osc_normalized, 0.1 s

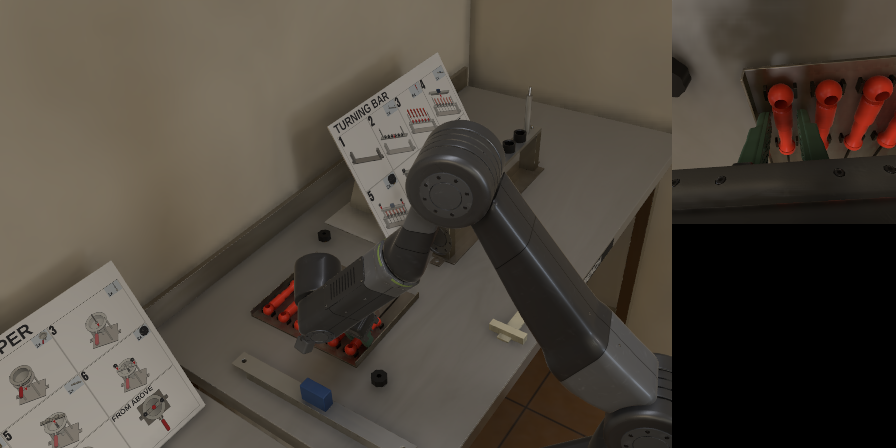R 446 326 22, 27 -30 -91, 74 67 0, 25. Base. Camera -460 473 962, 80 -11 -59, -20 -98 -9

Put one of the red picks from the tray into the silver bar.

[-0.004, -0.001, 0.001, 0.000, 0.000, 0.000, 0.81, 0.000, 0.000, 0.000]
